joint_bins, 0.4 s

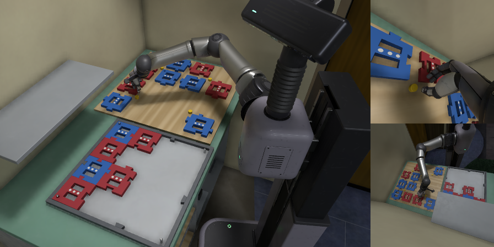R joints 116 64 47 82 -115 -62 80, 544 -456 870, 0 -1 -100, 59 -80 1, 20, tips 11 20 105, 18 54 105, 4 51 106, -9 35 49. Torso joints 705. Base. Camera 236 582 1655, 6 -72 -69, -100 -9 0

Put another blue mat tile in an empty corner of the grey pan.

134 136 121 114 130 103 150 63 128 128 128 128 128 128 128 128 128 128 128 128 128 128 128 128
